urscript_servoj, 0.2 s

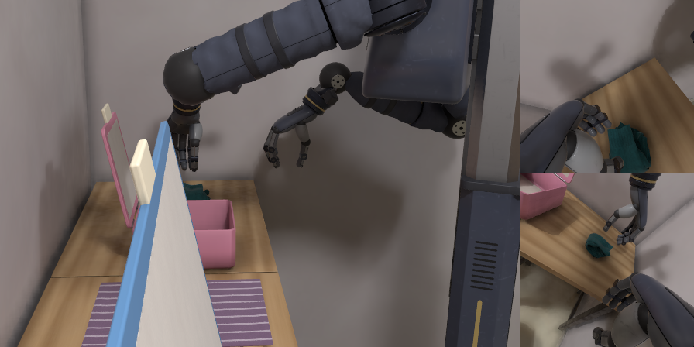R joints -19 24 -11 137 16 -75 6, 349 -179 84, 0 -1 -100, 94 35 -1, 38, tips 15 20 124, 21 73 125, 4 73 125, -12 74 121, -28 76 109. L joints 65 14 -86 79 60 -60 15, 534 -46 90, -12 18 -98, -59 78 21, 46, tips 15 -16 124, 21 -78 125, 4 -76 125, -13 -79 122, -28 -81 109. Torso joints 737. Base. Camera -138 1306 510, 34 -90 -28, -94 -35 1
servoj([-0.3323, 0.4199, -0.1984, 2.3923, 0.2710, -1.3048, 0.1018]) # right
rq_move(154) # right
set_thumb([0.015, 0.020, 0.124]) # right
set_index([0.021, 0.073, 0.125]) # right
set_middle([0.004, 0.073, 0.125]) # right
set_ring([-0.012, 0.074, 0.121]) # right
set_little([-0.028, 0.076, 0.109]) # right
servoj([1.1426, 0.2402, -1.4984, 1.3874, 1.0470, -1.0477, 0.2615]) # left
rq_move(133) # left
set_thumb([0.015, -0.016, 0.124]) # left
set_index([0.021, -0.078, 0.125]) # left
set_middle([0.004, -0.076, 0.125]) # left
set_ring([-0.013, -0.079, 0.122]) # left
set_little([-0.028, -0.081, 0.109]) # left
set_torso([0.737])
set_base([0.000, 0.000, 0.0000])

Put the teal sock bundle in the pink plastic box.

servoj([-0.3327, 0.4205, -0.1974, 2.3920, 0.2722, -1.3041, 0.1015]) # right
set_middle([0.004, 0.074, 0.125]) # right
servoj([1.1250, 0.2835, -1.4887, 1.4739, 0.9429, -1.0598, 0.4410]) # left
rq_move(15) # left
set_thumb([0.015, 0.009, 0.124]) # left
set_index([0.021, -0.103, 0.125]) # left
set_middle([0.004, -0.101, 0.125]) # left
set_ring([-0.013, -0.099, 0.122]) # left
set_little([-0.028, -0.102, 0.103]) # left
set_base([0.000, 0.000, -0.0001])
